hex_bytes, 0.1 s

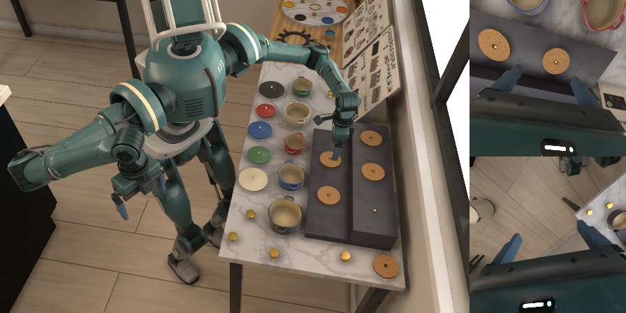R -226 866 611, 0 100 0, 68 0 73, 110. L 367 1078 1001, 0 100 0, 16 0 99, 98. Base. Camera 1216, 1 75 66, 100 -1 0

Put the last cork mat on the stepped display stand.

8008008008008008000008106F47B98037FF7DA1C2800800800
